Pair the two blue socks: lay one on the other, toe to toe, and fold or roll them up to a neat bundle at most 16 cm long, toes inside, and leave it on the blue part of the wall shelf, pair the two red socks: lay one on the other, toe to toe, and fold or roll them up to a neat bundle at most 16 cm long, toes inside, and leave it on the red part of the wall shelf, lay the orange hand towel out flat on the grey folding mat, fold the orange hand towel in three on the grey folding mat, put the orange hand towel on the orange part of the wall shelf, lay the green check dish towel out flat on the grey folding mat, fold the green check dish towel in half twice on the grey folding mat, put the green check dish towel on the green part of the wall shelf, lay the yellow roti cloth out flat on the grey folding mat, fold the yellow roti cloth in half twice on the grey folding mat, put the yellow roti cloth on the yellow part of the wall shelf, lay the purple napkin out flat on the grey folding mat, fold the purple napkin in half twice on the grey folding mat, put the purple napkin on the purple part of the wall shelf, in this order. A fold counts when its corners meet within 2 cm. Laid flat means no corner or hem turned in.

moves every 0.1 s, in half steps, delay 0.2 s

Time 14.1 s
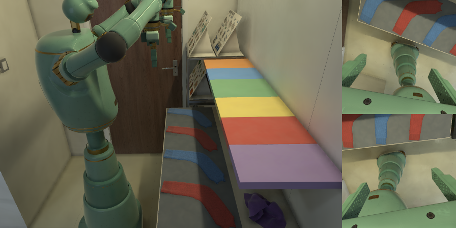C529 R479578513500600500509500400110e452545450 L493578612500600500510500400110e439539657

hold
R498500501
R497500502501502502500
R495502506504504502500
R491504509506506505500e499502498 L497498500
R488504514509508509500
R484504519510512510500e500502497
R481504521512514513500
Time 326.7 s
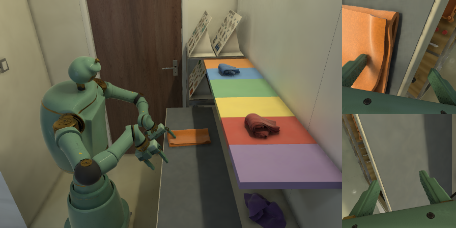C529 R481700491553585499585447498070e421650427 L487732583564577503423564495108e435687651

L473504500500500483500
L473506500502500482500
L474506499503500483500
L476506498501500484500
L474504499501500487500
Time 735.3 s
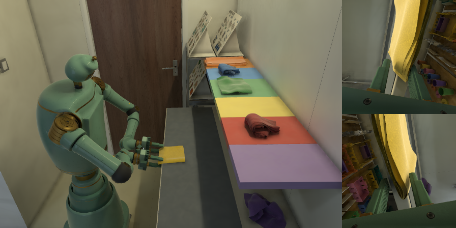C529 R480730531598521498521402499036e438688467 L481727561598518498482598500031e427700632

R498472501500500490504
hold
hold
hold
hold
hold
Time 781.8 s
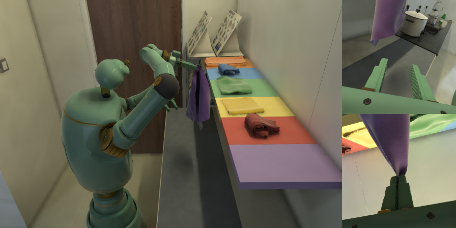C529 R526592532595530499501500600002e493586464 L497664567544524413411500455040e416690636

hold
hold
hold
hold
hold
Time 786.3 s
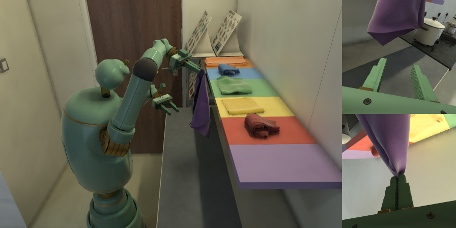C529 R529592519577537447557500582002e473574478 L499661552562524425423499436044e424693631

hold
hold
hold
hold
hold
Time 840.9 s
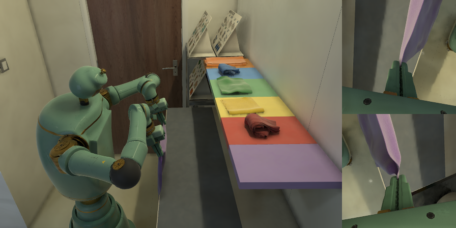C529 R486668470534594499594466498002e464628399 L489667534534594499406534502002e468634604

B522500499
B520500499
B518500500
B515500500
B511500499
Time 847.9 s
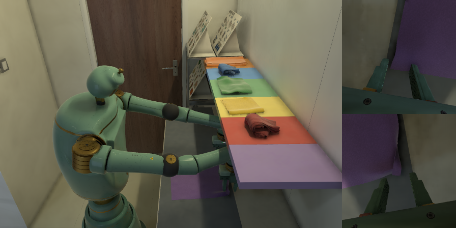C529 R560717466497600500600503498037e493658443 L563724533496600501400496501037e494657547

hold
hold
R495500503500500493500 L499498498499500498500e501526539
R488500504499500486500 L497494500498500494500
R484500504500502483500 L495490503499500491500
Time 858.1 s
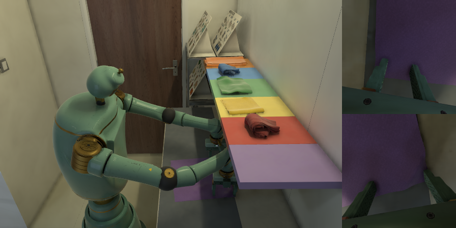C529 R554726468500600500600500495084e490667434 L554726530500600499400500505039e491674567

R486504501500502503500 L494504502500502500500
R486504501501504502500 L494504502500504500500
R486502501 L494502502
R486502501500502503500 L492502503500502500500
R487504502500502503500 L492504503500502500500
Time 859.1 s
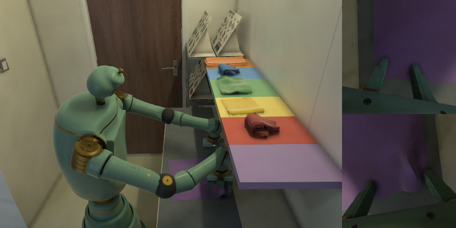C529 R548726468500600499600500490084e489670428 L551726531500600499400500510039e489676571

hold
hold
R500490497 L504490502501494502500
R499478496498498501494 L508478501503490500500
R499472496 L512472499502490499500
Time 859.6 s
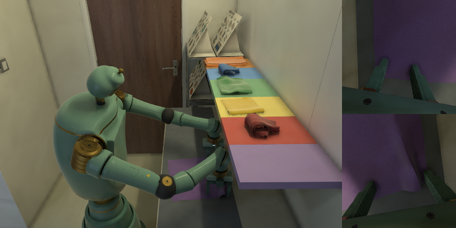C529 R548725468500600500599500490083e489669427 L551725532499600500400499507040e490675570

R500474497500496500494 L510474500500490500500
R508476497500494500500 L511476502500494500500
R515480497500492500494 L511482502
R523484498500492500500 L511484502
R528486497500492500494 L510484503
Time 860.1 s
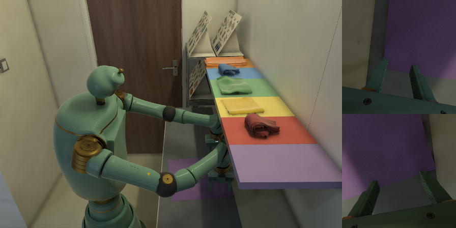C529 R550718467499600500600501495066e490666427 L555719532499600500400499501040e492671568

R516492498 L505490504
R504498499499498498494
R500498500499500498500
R500498500500500500496
hold
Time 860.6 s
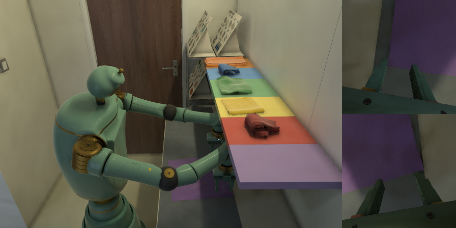C529 R554717467500600499600500498054e491664431 L556717532499600500400499501040e492669567

hold
R497500500 B501499501
B503491509
B506479522
B508471531
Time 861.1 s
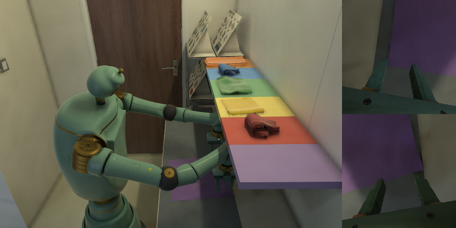C529 R554717467499600499600501499050e493664431 L556717533500600500400500500040e492669566

B508473529
B505484517
hold
hold
hold
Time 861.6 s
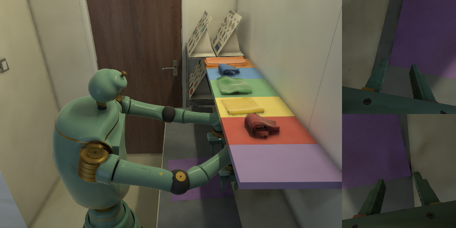C529 R560717469499600499600501507050e501664428 L556717534499600500400499492040e490669563

hold
hold
hold
R507504503500500500494 L506508498
R517514503 L512518496
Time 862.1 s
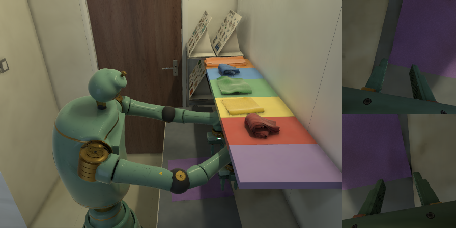C529 R560717468499600499600501507050e501664428 L556717534499600500400499492040e490669563

R515518504500500500496 L510522497
R510520503 L504522499498500501500
R503522500 L500520500
R498522501 L500520500
R498514501 L498512501
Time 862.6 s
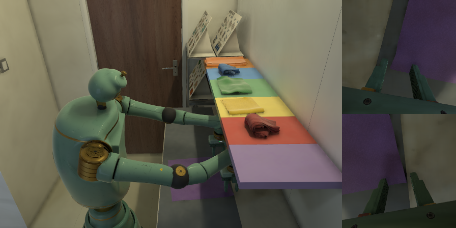C529 R563723469499600499600501507040e501664434 L558723534498600499400498492040e491669559

hold
hold
L499500498
hold
hold
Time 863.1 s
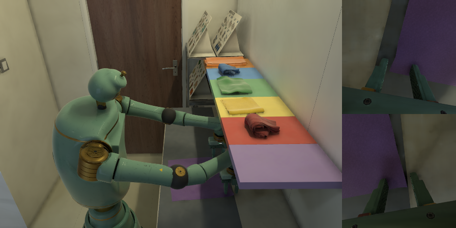C529 R563725469499600499600501507040e500665435 L558725534499600499400499492040e490669558

hold
R497500500
R497504500 L498502501
R500506500 L498506501
R500506500 L500508500
R498506501 L499506498
R500506500 L497506500
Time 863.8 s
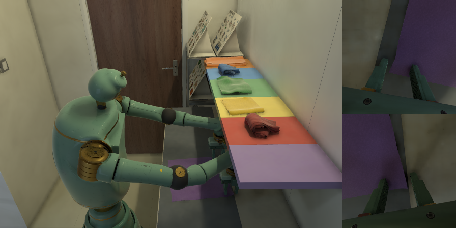C529 R563726469499600499600501507040e500666435 L558726534499600499400499492040e490670558

R500506500
R500508500500502500500
R497508500500502500495 L498508501500500500495
R494506499 L497508500
R494506499500500500494 L494508499500500500493
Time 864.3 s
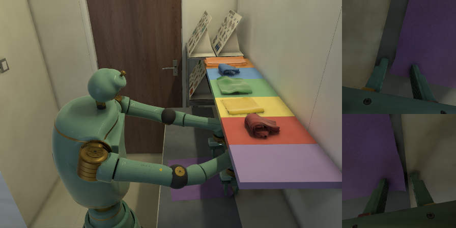C529 R563726469499600499600501507040e500666435 L558726534499600500400499492039e490670558

R494506499500500500494 L493508500
R494506499500500500494 L493508500500500500494
R494506499500500500494 L493506500
R494506499500500500494 L493506500500500500494
R493508497500500500494 L493508500
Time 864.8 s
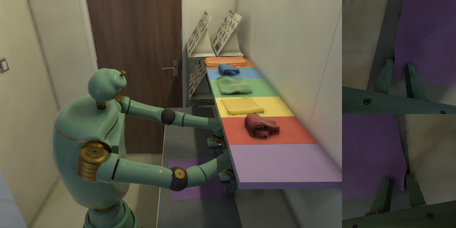C529 R561726469499600499600501507022e500667433 L557726533499600500400499493023e490671560

R492508499500500500494 L493508500500500500494
R492506499500500500494 L491506501
R493508497500500500495 L491508501501500502496
R493508497 L493508500
R493508497498500501497 L493508500500500500497
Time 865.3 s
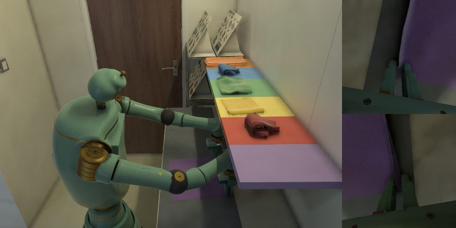C529 R560726469500600500600500507008e500668430 L555726533499600500400499493005e489673562

R493506497 L491506501
R495508496500500500497 L494508502
R497508495
hold
R499508496498502501504 L498508504501500502504
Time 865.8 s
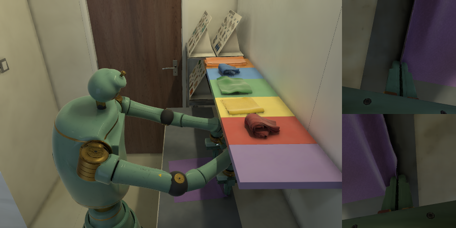C529 R559726469500600500600500507002e499669428 L554726533500600500400500493002e488674563

hold
hold
hold
hold
R498496497500498497500 L497494502500498497500
R497484495501498494500 L495480503501498494500
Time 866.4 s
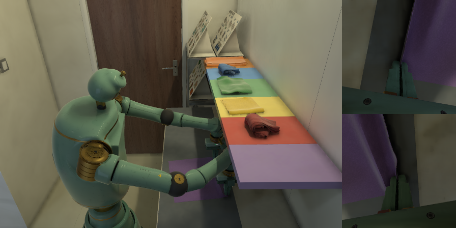C529 R558726469500600500600500506002e499668429 L554726533499600500400499493002e488674563

R494472495499500491500 L494468502501500492500
R490466497499500488500 L490464500501500492500
R486464498501500487500 L486466501502500489500
R482464498499500486500 L483466500501500484500
R477468499501500484500 L477470499501500484500
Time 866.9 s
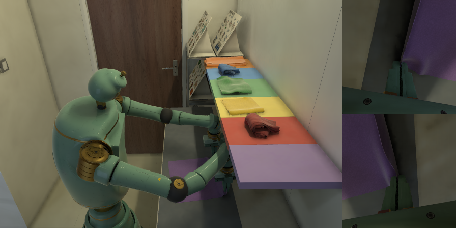C529 R557719469509600500599491507002e499668420 L552719533508600500401508492002e486675570

R473472497501500484500 L472472498502500486500
R473478497501500487500 L469478498501500487500
R473482497502500489500 L470482499501500487500
R473486497500500490500 L471486501500500490500
R475490496499500491500 L474488499501500492500
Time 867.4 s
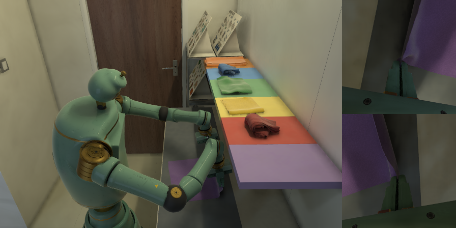C529 R550712469523597502597477507002e496668409 L545712532523597501403523492002e482677580

R485494496 L484492499501500494500
hold
R499500498500500500500 L498500501
hold
hold
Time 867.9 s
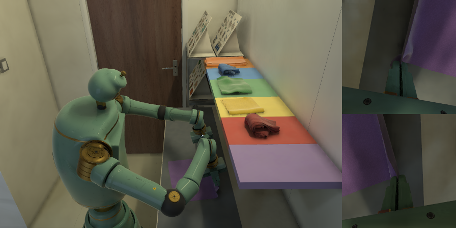C529 R547710468527596501596473507002e495668406 L542710532527596501404527492002e480677583

hold
B499500500
B491500500
B477500500
B463500500
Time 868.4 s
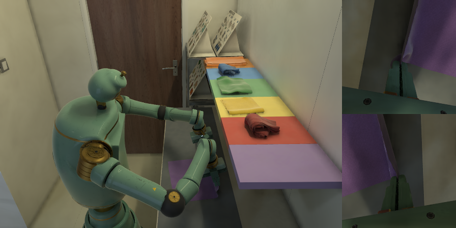C529 R544711468526596502596474507002e493668406 L539711532526597501404526492002e479677583

B453500500
B450500501
B454500501
B463500500
B477500500
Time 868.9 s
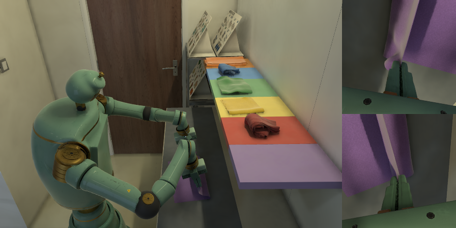C529 R520710467527596502596473507002e470668404 L515710531527596502404527492002e455677581

hold
hold
hold
hold
hold
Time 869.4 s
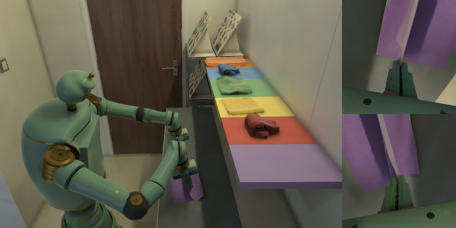C529 R515711466527596502596473507002e464668404 L510710530526596502404526492002e449677581

hold
hold
hold
hold
R492502496500500493500 L492504496501500494500
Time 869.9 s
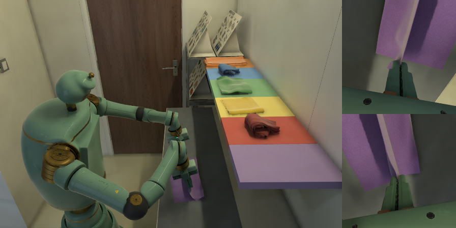C529 R515710466527596502596473507002e464668404 L510710530527596502404527492002e449677581

R485506493501498487500 L484508492501498487500
R484508492503498483500 L480508490502498482500
R485510493502498482500 L479508491502498482500
R485512493500498480500 L477510492502498482500
R483514493502500479500 L477512492503498480500
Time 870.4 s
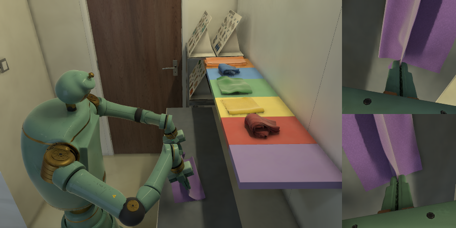C529 R512712465538592503592461508002e460671398 L506712528538592503408538491002e445681583

R483516493504500478500 L477514495504498478500
R485516496502498476500 L478514496502498476500
R486518498502498476500 L476516498502498476500
R484518499502498476500 L477518499502498476500
R486516501502498476500 L479518498502498476500
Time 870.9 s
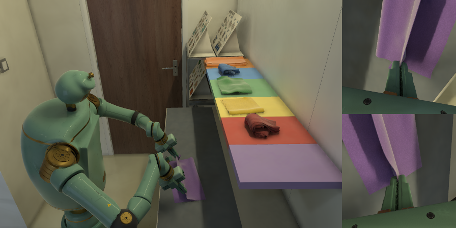C529 R508718463559580506580441508002e454678392 L499716527558581506420559491002e438688587

R487516499501498477500 L482518498502500476500
R487516499502500479500 L484516499504500478500
R487514499502500479500 L487514499502498479500
R489512498502498479500 L487514499502498482500
R490508500503498483500 L489512498503500483500
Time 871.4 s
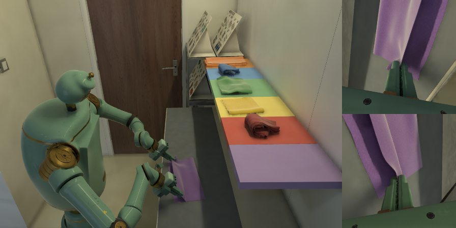C529 R504722463575566508566425507002e447684389 L495721526574567509434575491002e431694589

R492506499501500492500
R497502500500500497500 L497500500500500497500
R500500500
L500500500
hold
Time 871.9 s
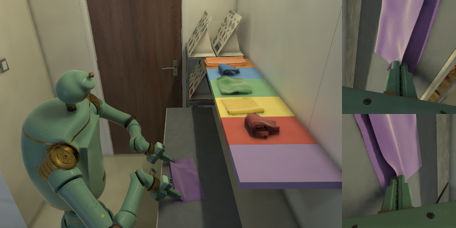C529 R503723463578561510561421507002e444686388 L494722526578562509439579492002e429696589

hold
R503496500500500500514 L501496502500500500514
R506494501500500500513 L504494502500500500513
R504494499 L504492502
R502494499500500500507 L504492502500500500507
R503494500 L504492502
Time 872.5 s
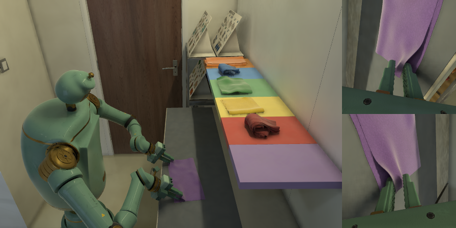C529 R504722463578561510561421507015e445686388 L495721527578562509438578492015e429695589

R503494500500500500506 L504492502500500500509
R503494500 L504492502
R501494502500500500507 L503494500500500500506
R501492502 L503494500
R501494502500500500507 L504494499499500498507
